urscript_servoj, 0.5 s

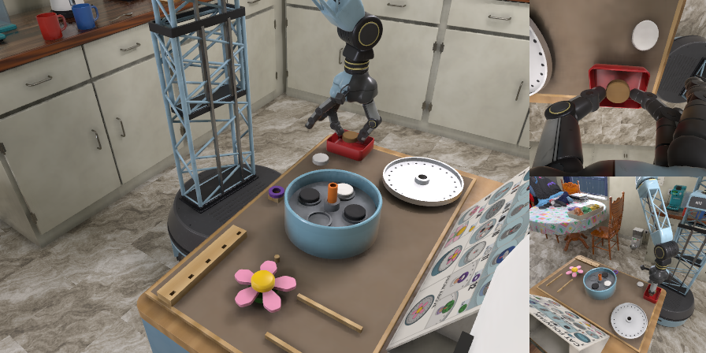R joints 44 78 43 112 84 -42 56, 602 -58 71, 0 1 -100, -99 -16 0, 40, tips 0 -32 176, 30 113 165, 0 31 178, -30 112 168. Torso joints 782. Camera 1179 -950 666, -59 57 -58, 71 70 -4
servoj([0.7636, 1.3668, 0.7491, 1.9504, 1.4614, -0.7319, 0.9836])
rq_move(188)
set_thumb([0.000, -0.032, 0.176])
set_index([0.030, 0.113, 0.165])
set_middle([0.000, 0.031, 0.178])
set_ring([-0.030, 0.112, 0.168])
set_torso([0.782])

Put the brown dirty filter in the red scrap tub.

servoj([0.7569, 1.3817, 0.7402, 1.9374, 1.4501, -0.7268, 0.9879])
rq_move(213)
set_thumb([0.000, -0.030, 0.176])
set_index([0.030, 0.113, 0.166])
set_middle([0.000, 0.028, 0.177])
set_ring([-0.030, 0.117, 0.162])
